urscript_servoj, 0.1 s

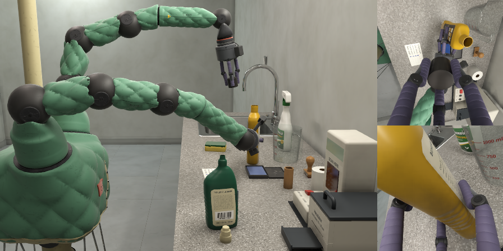R joints -17 85 10 37 83 44 55, 720 308 103, 25 94 -25, 96 -26 0, 64. L joints 1 8 52 33 158 -76 116, 637 293 341, 19 3 -98, 88 43 19, 36. Torso joints 331. Camera 472 -1223 507, 0 98 -22, 100 0 -1
servoj([-0.2925, 1.4873, 0.1715, 0.6508, 1.4453, 0.7667, 0.9610]) # right
rq_move(94) # right
servoj([0.0156, 0.1341, 0.9074, 0.5686, 2.7555, -1.3285, 2.0196]) # left
rq_move(164) # left
set_torso([0.331])

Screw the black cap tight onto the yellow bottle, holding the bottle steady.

servoj([-0.3079, 1.2860, 0.3460, 0.8200, 1.6042, 0.7525, 0.7529]) # right
rq_move(131) # right
servoj([0.0355, 0.2240, 0.8770, 0.5284, 2.7548, -1.2961, 2.0081]) # left
rq_move(187) # left
